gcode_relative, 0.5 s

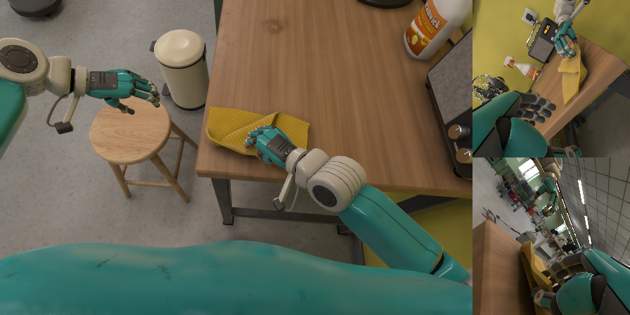R 304 -8 28, 36 41 -84, 52 66 54, 8, tips 10 21 82, 14 40 83, 2 37 83, -8 38 80, -18 44 73. L 350 196 69, 17 -27 -95, -23 92 -31, 42, tips 10 -5 82, 14 -57 82, 3 -57 83, -8 -57 80, -18 -58 72. Camera 107 6 414, 41 3 -91, 8 -100 0

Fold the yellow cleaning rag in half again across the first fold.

T1 G91 G1 X2.1 Y2.5 Z13.9 A-3.6 B2.8 C-0.1 S0.5
T1 M100 (thumb) -0.1 6.0 0.4
T1 M100 (index) 0.1 -7.1 -0.6
T1 M100 (middle) -0.1 -7.8 -0.4
T1 M100 (ring) -0.1 -7.1 0.2
T1 M100 (little) -0.3 -8.8 -0.7
T2 G91 G1 X0.0 Y0.0 Z0.0 A0.0 B0.0 C0.0 S42.0
